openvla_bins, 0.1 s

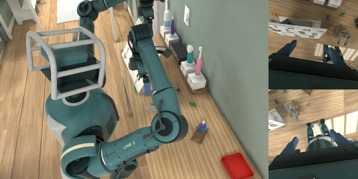R 39 -29 893, 8 70 71, 16 70 -70, 110. L 71 -324 1239, 9 70 71, 16 70 -70, 110. Base. Camera 1062, -9 -70 -71

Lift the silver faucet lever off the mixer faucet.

128 128 128 128 128 128 255 128 128 128 128 128 128 255 136 134 128
